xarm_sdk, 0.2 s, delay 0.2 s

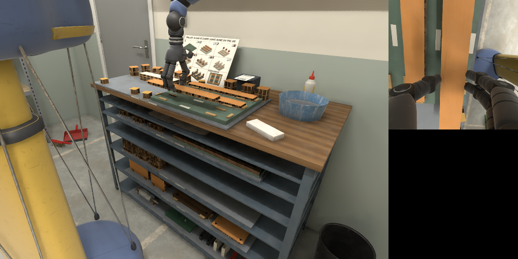R 449 -339 980, 0 1 -100, -93 36 1, 50, tips 0 -37 176, 15 36 178, -15 36 178. Base. Camera -479 -688 1267, 85 24 -46, 28 -96 1
arm.set_servo_cartesian([449.1, -339.4, 980.4, 179.6, 0.5, -111.2])
arm.set_gripper_position(281)
arm.move_thumb(0.0, -37.2, 176.0)
arm.move_index(15.2, 35.8, 177.7)
arm.move_middle(-15.2, 35.6, 177.7)
base.move(0.0, 0.0, 0.0)

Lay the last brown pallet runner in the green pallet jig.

arm.set_servo_cartesian([410.9, -398.8, 964.7, 179.6, 0.1, -112.7])
arm.set_gripper_position(196)
arm.move_thumb(0.0, -20.9, 171.9)
arm.move_index(15.2, 22.8, 174.7)
arm.move_middle(-15.2, 22.6, 174.7)
base.move(0.1, 0.1, 0.1)
